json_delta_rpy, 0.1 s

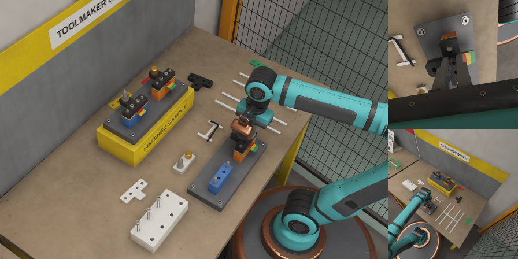R 323 7 111, 0 0 -100, -99 15 0, 12. Camera 147 1043 1292, 22 -62 -76, -91 -41 7

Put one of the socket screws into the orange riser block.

{"arm": {"position": {"x": 0.1, "y": 0.0, "z": -0.6}, "grip": 0.00}}
